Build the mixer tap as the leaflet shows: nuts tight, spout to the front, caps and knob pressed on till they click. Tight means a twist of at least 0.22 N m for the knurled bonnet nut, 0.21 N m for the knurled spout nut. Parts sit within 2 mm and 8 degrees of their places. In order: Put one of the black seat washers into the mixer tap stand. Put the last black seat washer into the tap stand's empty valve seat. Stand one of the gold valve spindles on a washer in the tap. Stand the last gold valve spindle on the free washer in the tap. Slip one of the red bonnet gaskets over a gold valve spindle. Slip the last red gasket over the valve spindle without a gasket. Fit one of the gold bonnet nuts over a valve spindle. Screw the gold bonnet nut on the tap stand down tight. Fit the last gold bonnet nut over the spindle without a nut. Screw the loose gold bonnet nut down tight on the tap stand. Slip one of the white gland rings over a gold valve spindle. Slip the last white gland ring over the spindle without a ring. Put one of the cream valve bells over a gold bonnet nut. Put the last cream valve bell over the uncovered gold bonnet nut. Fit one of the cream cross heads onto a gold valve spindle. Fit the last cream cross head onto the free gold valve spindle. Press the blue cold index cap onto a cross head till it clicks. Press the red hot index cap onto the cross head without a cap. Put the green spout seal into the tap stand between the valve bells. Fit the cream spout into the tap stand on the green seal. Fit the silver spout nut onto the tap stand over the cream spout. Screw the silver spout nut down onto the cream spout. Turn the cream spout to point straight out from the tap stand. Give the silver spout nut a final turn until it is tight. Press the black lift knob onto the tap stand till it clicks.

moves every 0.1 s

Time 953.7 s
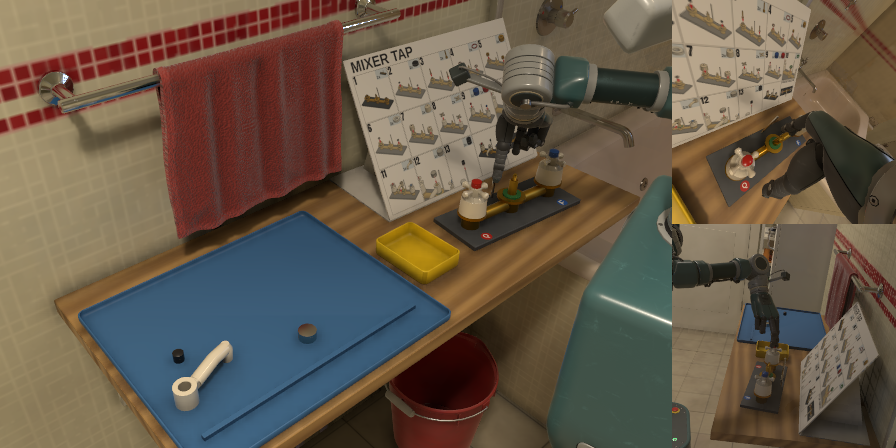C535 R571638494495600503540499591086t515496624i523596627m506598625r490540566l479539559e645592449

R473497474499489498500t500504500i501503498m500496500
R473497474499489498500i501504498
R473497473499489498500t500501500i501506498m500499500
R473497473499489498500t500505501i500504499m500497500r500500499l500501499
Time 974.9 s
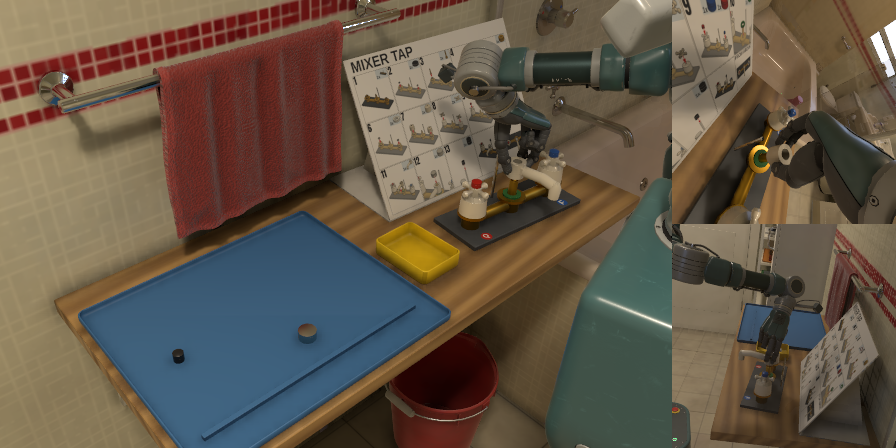C535 R582648509510599487586498552023t515526624i525564625m506565625r490543556l478542551e626584460

R500503499498500499500
R500502499498500498500
R500502499498500498500
hold
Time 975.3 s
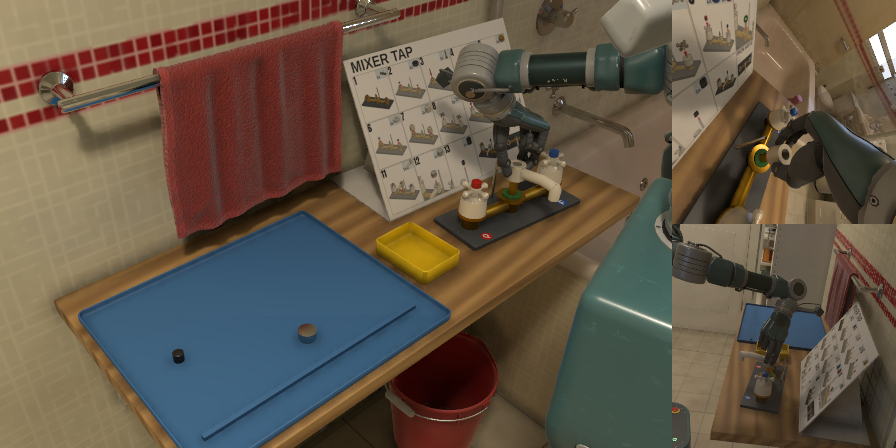C535 R582649509512598484585498552023t515526624i525564625m506565625r490543556l478542551e624583461

hold
Rt504528491i497487496
hold
hold
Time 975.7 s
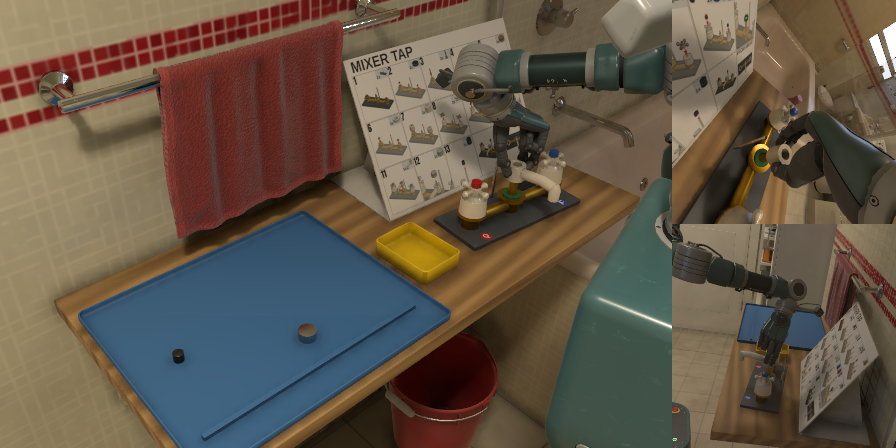C535 R582649509512598484585498552024t515526624i524564625m506565625r490543556l478542551e624583461

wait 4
R500499499
hold
R500500499
R500501499
R500502498
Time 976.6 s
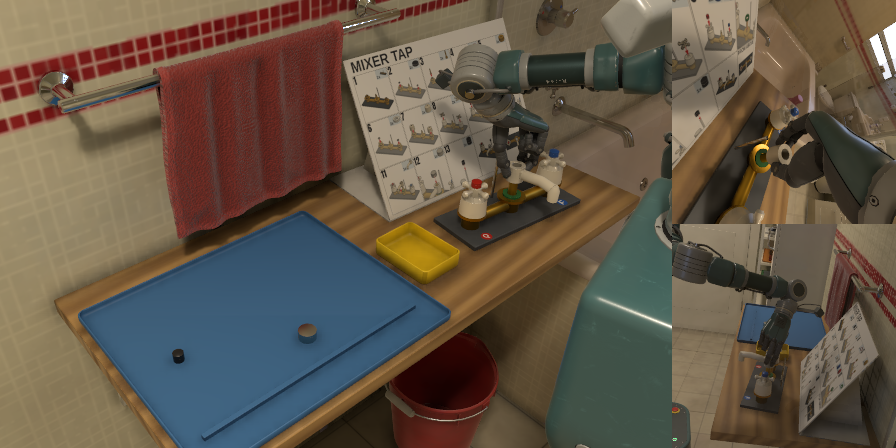C535 R582650509512598484585498552024t515526624i524564625m506565625r490543556l478542551e624583461

R500502498
R500503498
R500503499
R500503499
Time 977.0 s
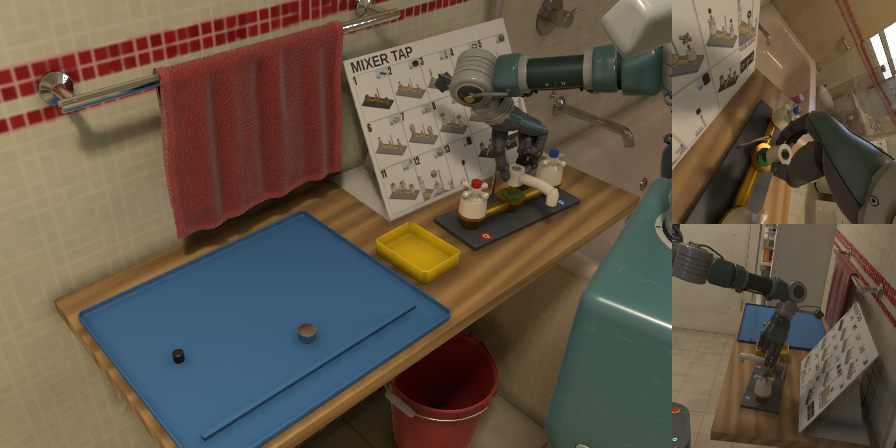C535 R582651509512598484585498552024t515526624i524564625m506565625r490543556l478542551e624583461

R500502499
R500502498
R500502498
hold
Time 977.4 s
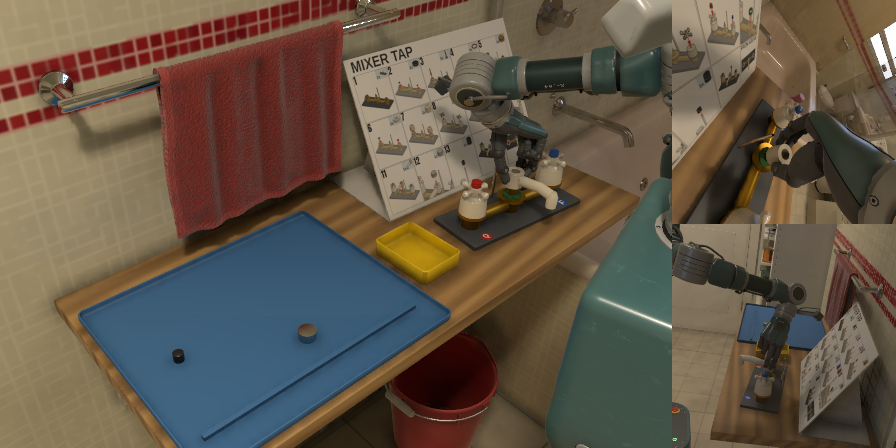C535 R582653509512598484585498552024t516526624i524564625m506565625r490543556l478542551e623583461

R500500499
hold
hold
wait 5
R500501498
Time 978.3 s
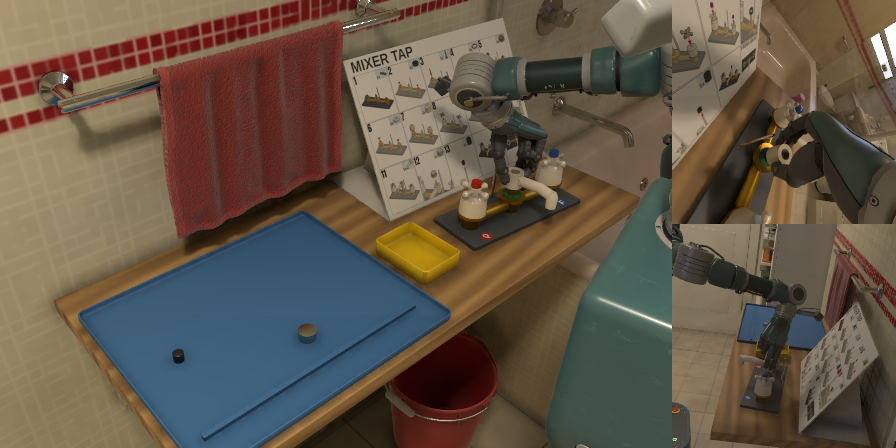C535 R582653509512598484585498552024t516526624i524564625m506565625r490543556l478542551e623583461

R500503498
R500504498
R500504498
R501504498e500506501
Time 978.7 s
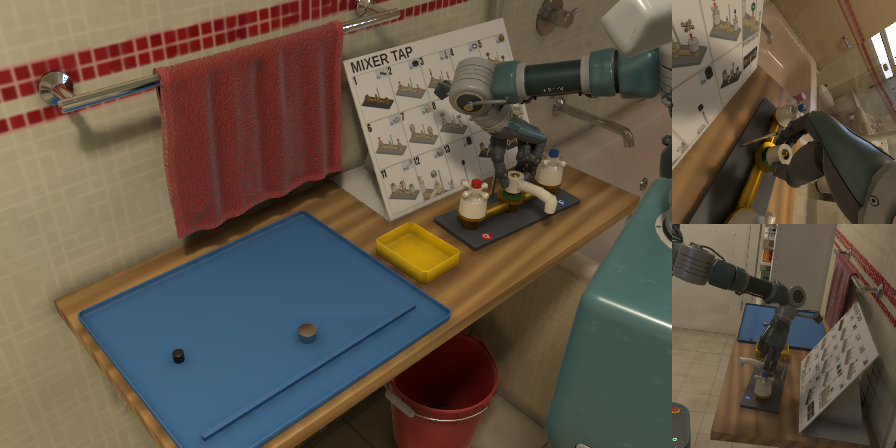C535 R582655509512598484585498552023t516526624i524564626m506565625r490543556l478542551e623584461

R501504499e501507500
R501504499
R500503499
R500502498
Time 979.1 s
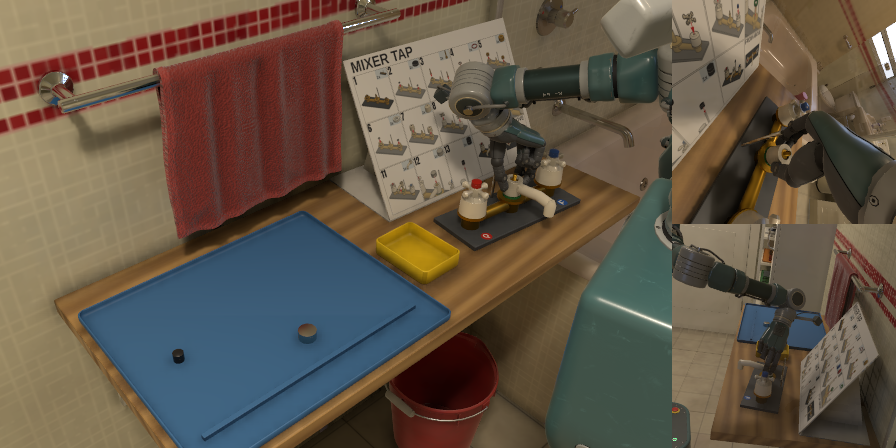C535 R582657509512598484585498552024t516526625i524564626m506565625r490543556l478542551e623586462

hold
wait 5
Rt502528490
R500500499t501523493i499489497m499488495
Rt500509498i500496499m500495498
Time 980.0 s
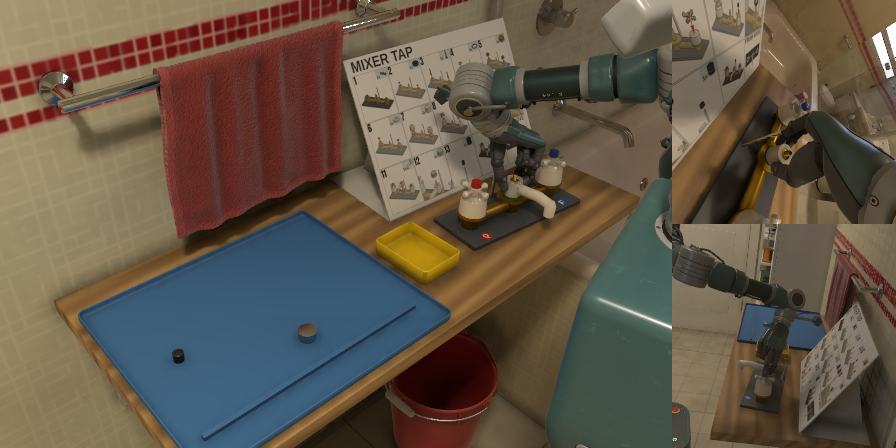C535 R582657509512598484585498552024t515526624i524564626m506565625r490543556l478542551e623586462

R501499498t500499500i500501500m500501500
Rt501499500i499502500
Rt501499500i499502500m500502500
Rt500498500i500502500m500502500
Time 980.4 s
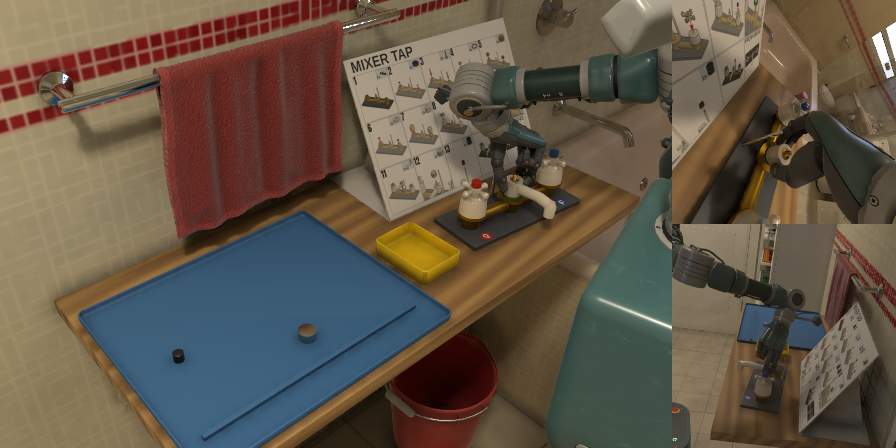C535 R582657509512598484585498552028t516524625i524567626m506567625r490543556l478542551e623586462

R500499499t500496500i500505500m500505500r500500501l500500501
Rt499494500i500507500m500506500r500497503l500499504
Rt499497500i500505500m500504500r500498506l501497504
Rr500499504l500499504
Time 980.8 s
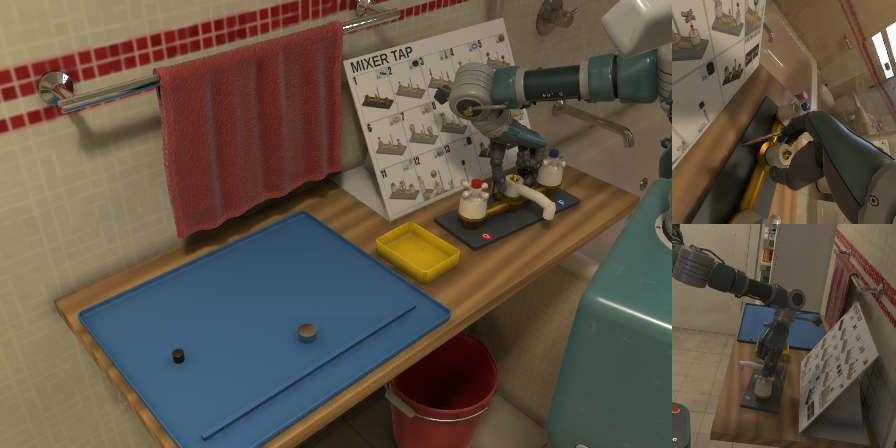C535 R582657509512598484585498552039t515519625i524573626m506573625r490541559l478540554e623586462

Rr500500503l500500502
Rt500501500r500500502l500500502
Rr500500502
Rr500500502l501500502
Rr500500502
Rr500500502l500500502
Rr500500502
